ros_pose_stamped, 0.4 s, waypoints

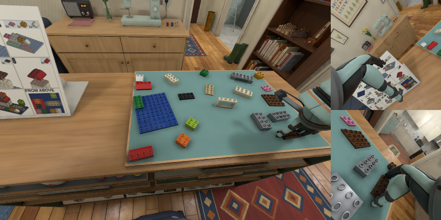R 378 -460 19, 0 -1 -100, 4 -100 1, 71, tips 13 -3 105, 17 81 105, 3 82 105. L 503 277 332, 0 0 -100, -100 0 0, 81, tips 13 10 103, 18 -89 104, 3 -90 105. Base. Head -9 32. Camera 249 -13 346, 63 -13 -77, -14 -99 5
right_pose: {position: {x: 0.3780, y: -0.4598, z: 0.0193}, orientation: {x: 1.000, y: 0.019, z: 0.001, w: 0.006}}
right_gripper: {position: 0.0714}
right_thumb: {thumb_x: 0.0130, thumb_y: -0.0029, thumb_z: 0.1048}
right_index: {index_x: 0.0175, index_y: 0.0808, index_z: 0.1055}
right_middle: {middle_x: 0.0032, middle_y: 0.0816, middle_z: 0.1050}
left_pose: {position: {x: 0.5026, y: 0.2773, z: 0.3325}, orientation: {x: 0.707, y: -0.707, z: 0.000, w: 0.001}}
left_gripper: {position: 0.0806}
left_thumb: {thumb_x: 0.0127, thumb_y: 0.0103, thumb_z: 0.1033}
left_index: {index_x: 0.0178, index_y: -0.0890, index_z: 0.1043}
left_middle: {middle_x: 0.0035, middle_y: -0.0895, middle_z: 0.1053}
base: {forward: 0.0000, left: 0.0000, turn_left: 0.000}
head: {pan: -0.149, tilt: 0.551}

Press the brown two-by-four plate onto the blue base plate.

right_pose: {position: {x: 0.3781, y: -0.4600, z: 0.0163}, orientation: {x: 1.000, y: 0.019, z: 0.000, w: 0.006}}
right_gripper: {position: 0.0639}
right_thumb: {thumb_x: 0.0128, thumb_y: 0.0006, thumb_z: 0.1050}
right_index: {index_x: 0.0175, index_y: 0.0789, index_z: 0.1059}
right_middle: {middle_x: 0.0036, middle_y: 0.0806, middle_z: 0.1051}
left_pose: {position: {x: 0.5032, y: 0.2767, z: 0.3324}, orientation: {x: 0.707, y: -0.707, z: 0.000, w: 0.001}}
base: {forward: 0.0000, left: 0.0001, turn_left: 0.000}
